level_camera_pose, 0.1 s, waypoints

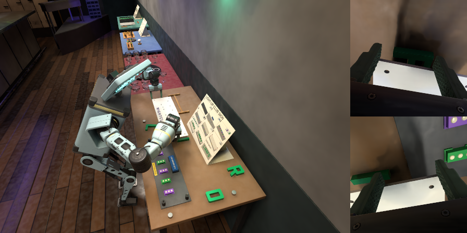R -41 921 912, -7 97 21, -97 -1 -26, 74. L -182 923 1436, 5 98 -21, 97 1 26, 75. Base. Camera 1018, -1 62 78, 100 2 0
R490730478493597521403499474074 L455731609505598479597501526075 B500500500

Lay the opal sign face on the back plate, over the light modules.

R488730463493597524404500472074 L455730589506597475597500524075
